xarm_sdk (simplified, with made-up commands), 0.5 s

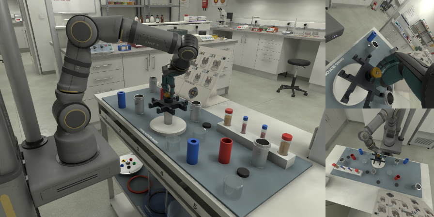R 410 -60 157, 1 -1 -100, 15 99 0, 30, tips 13 18 105, 18 60 105, 3 61 105. Base. Camera -64 -711 462, 51 75 -42, 83 -56 1
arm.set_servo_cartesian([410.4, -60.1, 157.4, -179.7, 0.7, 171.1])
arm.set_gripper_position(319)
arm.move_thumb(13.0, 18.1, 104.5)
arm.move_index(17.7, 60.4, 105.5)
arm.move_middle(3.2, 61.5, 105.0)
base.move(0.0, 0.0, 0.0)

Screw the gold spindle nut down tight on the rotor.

arm.set_servo_cartesian([408.5, -58.7, 157.7, -179.9, 0.4, 105.5])
arm.set_gripper_position(110)
arm.move_thumb(14.2, 31.4, 101.5)
arm.move_index(17.3, 51.7, 103.7)
arm.move_middle(3.2, 56.6, 104.3)
